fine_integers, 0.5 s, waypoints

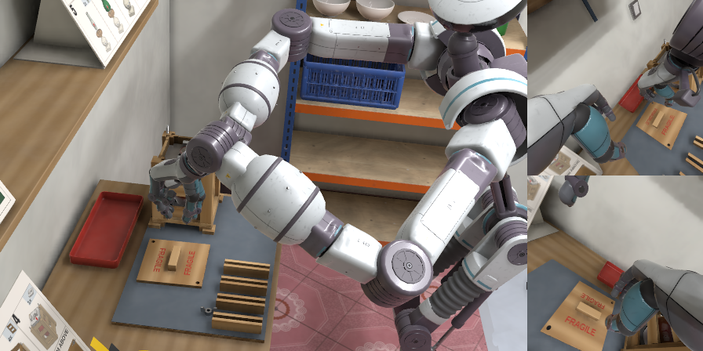R 788 218 168, -1 0 -100, 100 -6 -1, 41, tips 21 27 153, 30 89 155, 6 89 155. L 783 393 306, 0 0 -100, -87 50 0, 32, tips 21 -22 153, 22 -94 155, 9 -54 93. Base. Camera 603 1638 1259, -1 -83 -56, -100 -4 7
78842,21787,16763,-22776,-21522,179,4121,2082,2725,15340,3022,8865,15462,617,8907,15478,78287,39292,30555,15741,-27155,-63,3205,2127,-2194,15289,2165,-9438,15481,870,-5438,9279,0,0,0

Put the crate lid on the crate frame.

80608,24807,7425,-22631,-21762,-2,4133,2095,2702,15342,3019,8869,15460,619,8911,15474,78277,39364,30517,15744,-27147,-48,3220,2117,-2208,15289,2161,-9469,15477,869,-5461,9243,-2,6,1
